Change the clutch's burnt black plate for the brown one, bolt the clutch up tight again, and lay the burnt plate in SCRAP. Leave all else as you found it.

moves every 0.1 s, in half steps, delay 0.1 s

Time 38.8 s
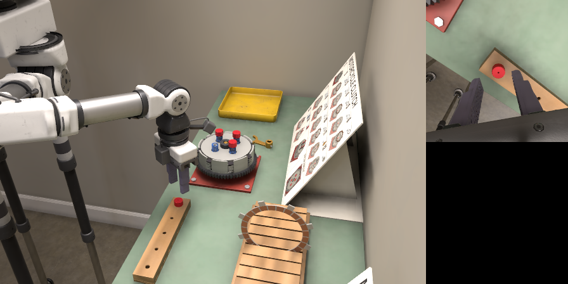C531 R475647452500600500554500416039e399576405

R544428548500606500500
R555450564500608500500e580476522
R562474575500604500500e600518517
R567492579500600500500e605514526
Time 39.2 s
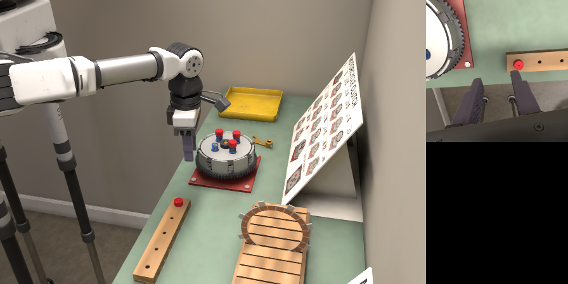C531 R484631462500600499481500402036e410565410

R565500579500598500500e603512534
R563502579500598500500e594500542
R565504579500596500500e593504548
R565504579500594498500e587510551
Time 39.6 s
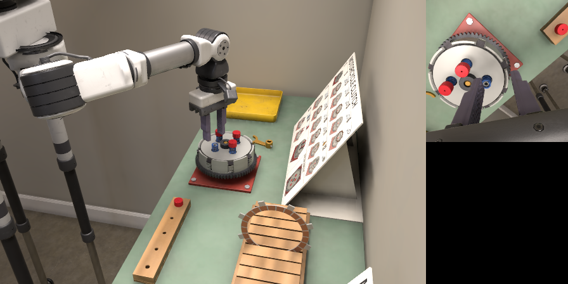C531 R498631480499600500419499441036e433568418

R555514568500588498500e573506551
R545524552500576500500
R525534529500552500500
R508538511502528498500
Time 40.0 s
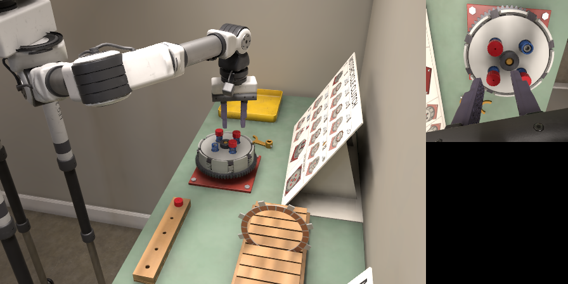C531 R511633494499600499400499503036e449569429

R500536502502512498500
R498530502500504500464
R498516502
hold
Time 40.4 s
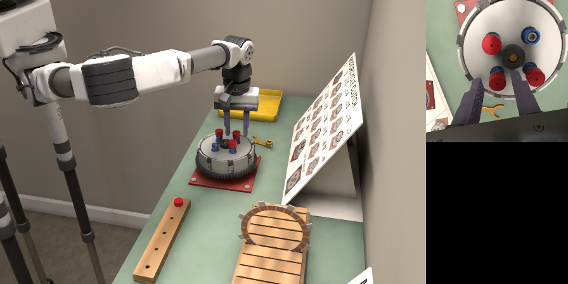C531 R511641496499600500401499516036e452571430

hold
R500500500
hold
hold
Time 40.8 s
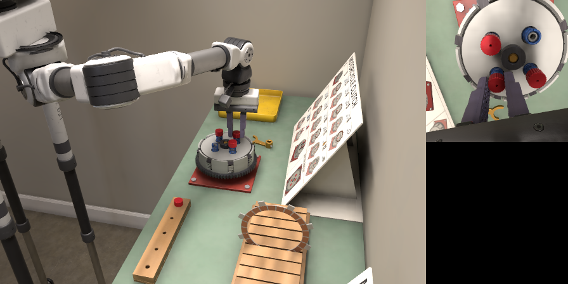C531 R511642496499600500401499516021e452571430

hold
R500500500500450500500
R500500500500400500500
R500500500500382500500
R500500500500382500500
